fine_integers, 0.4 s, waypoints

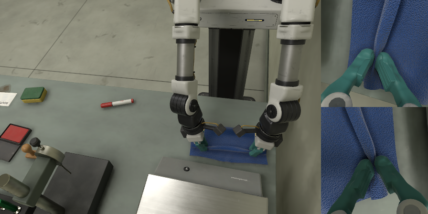R 570 -28 24, 13 29 -95, 99 3 15, 2. L 559 130 24, 15 -23 -96, -99 -3 -15, 3. Camera 955 46 764, -55 -27 -79, -26 95 -15
56976,-2840,2389,-20618,-21826,-4673,243,55919,12954,2369,21816,-21440,4199,260

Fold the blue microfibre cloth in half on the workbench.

57247,-2941,2457,-20618,-21823,-4813,1451,56158,13012,2488,21833,-21453,4291,1467
